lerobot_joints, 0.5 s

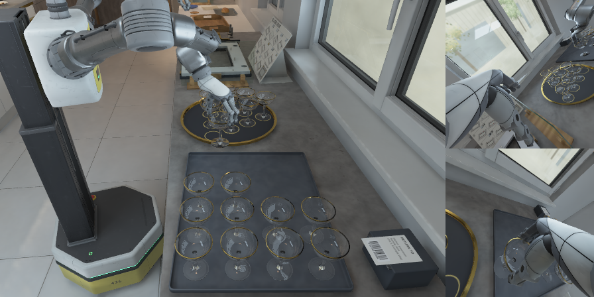R joints 106 80 -109 122 -113 82 -62, 520 -348 175, 0 0 -100, 62 -78 0, 80, tips 11 5 134, 25 102 138, 7 100 136, -11 100 131. L joints 11 95 19 127 110 -54 3, 517 347 385, 23 -21 -95, -71 63 -31, 104, tips 9 10 133, 25 -112 135, 6 -113 135, -11 -113 131. Torso joints 682. Base. Camera 227 -1237 704, 26 77 -58, 95 -32 0
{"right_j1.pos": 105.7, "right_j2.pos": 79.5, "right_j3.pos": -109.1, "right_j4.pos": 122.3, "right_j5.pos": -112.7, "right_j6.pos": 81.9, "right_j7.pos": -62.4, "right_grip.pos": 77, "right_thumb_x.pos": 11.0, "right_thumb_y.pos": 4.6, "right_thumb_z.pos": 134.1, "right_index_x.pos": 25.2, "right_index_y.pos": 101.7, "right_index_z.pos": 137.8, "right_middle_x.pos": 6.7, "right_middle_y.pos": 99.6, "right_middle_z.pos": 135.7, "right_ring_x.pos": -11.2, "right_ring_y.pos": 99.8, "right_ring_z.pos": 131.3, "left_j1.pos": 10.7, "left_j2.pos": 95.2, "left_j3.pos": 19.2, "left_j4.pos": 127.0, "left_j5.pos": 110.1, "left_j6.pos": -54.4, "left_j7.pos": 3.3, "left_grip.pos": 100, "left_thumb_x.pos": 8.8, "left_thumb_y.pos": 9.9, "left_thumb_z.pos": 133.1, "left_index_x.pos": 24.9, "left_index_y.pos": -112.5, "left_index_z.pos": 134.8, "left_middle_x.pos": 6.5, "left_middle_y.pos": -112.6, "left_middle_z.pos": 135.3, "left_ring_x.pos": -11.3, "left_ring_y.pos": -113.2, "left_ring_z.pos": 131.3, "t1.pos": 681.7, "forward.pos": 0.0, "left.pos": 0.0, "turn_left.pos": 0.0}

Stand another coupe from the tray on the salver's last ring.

{"right_j1.pos": 105.7, "right_j2.pos": 67.1, "right_j3.pos": -105.8, "right_j4.pos": 124.5, "right_j5.pos": -109.0, "right_j6.pos": 87.1, "right_j7.pos": -49.9, "right_grip.pos": 63, "right_thumb_x.pos": 7.0, "right_thumb_y.pos": 13.6, "right_thumb_z.pos": 134.1, "right_index_x.pos": 25.6, "right_index_y.pos": 104.7, "right_index_z.pos": 136.7, "right_middle_x.pos": 6.7, "right_middle_y.pos": 92.6, "right_middle_z.pos": 134.7, "right_ring_x.pos": -11.2, "right_ring_y.pos": 100.0, "right_ring_z.pos": 131.3, "left_j1.pos": 10.3, "left_j2.pos": 94.9, "left_j3.pos": 19.3, "left_j4.pos": 127.2, "left_j5.pos": 109.8, "left_j6.pos": -54.3, "left_j7.pos": 3.3, "left_grip.pos": 100, "left_thumb_x.pos": 8.8, "left_thumb_y.pos": 9.9, "left_thumb_z.pos": 133.1, "left_index_x.pos": 24.9, "left_index_y.pos": -112.5, "left_index_z.pos": 134.8, "left_middle_x.pos": 6.5, "left_middle_y.pos": -112.5, "left_middle_z.pos": 135.3, "left_ring_x.pos": -11.3, "left_ring_y.pos": -113.2, "left_ring_z.pos": 131.3, "t1.pos": 683.9, "forward.pos": 0.1, "left.pos": 0.1, "turn_left.pos": 0.0}
